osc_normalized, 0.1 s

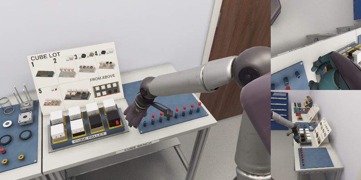R 507 173 897, 57 -31 -76, -31 78 -54, 22, tips 15 29 124, 24 65 125, 6 65 125, -10 40 66, -21 40 59. Base. Camera -90 369 1602, 72 -22 -65, -31 -95 -2

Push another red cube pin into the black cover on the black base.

[0.018, -0.061, 0.012, 0.091, 0.125, -0.043, 0.53, -0.001, -0.008, 0.000, 0.000, 0.000, 0.000, 0.000, 0.000, 0.000, 0.000, 0.000, 0.000, 0.000, 0.000, 0.000, 0.000, 0.000, 0.000]
